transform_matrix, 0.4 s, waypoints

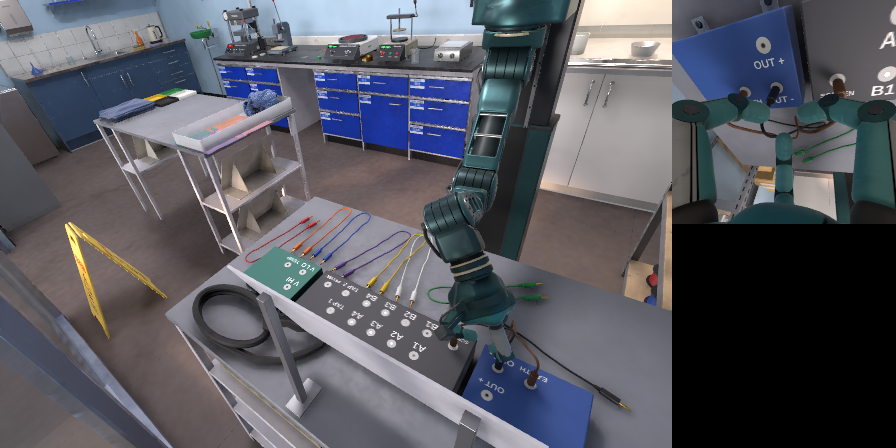R 640 175 947, -8 22 -97, -70 -71 -10, 31, tips 0 -24 136, 20 12 136, -21 12 136. Base. Camera 1043 224 1503, -59 -54 -60, -59 79 -12
matrix: 0.714 -0.695 -0.079 0.640 -0.668 -0.711 0.219 0.175 -0.209 -0.103 -0.972 0.947; gripper: 0.031; thumb: 0.000 -0.024 0.136; index: 0.020 0.012 0.136; middle: -0.021 0.012 0.136
base: 0.000 0.000 0.000

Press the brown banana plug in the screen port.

matrix: 0.747 -0.663 -0.049 0.640 -0.651 -0.745 0.145 0.135 -0.133 -0.076 -0.988 0.953; thumb: 0.000 -0.025 0.137; index: 0.020 0.011 0.136; middle: -0.021 0.011 0.136
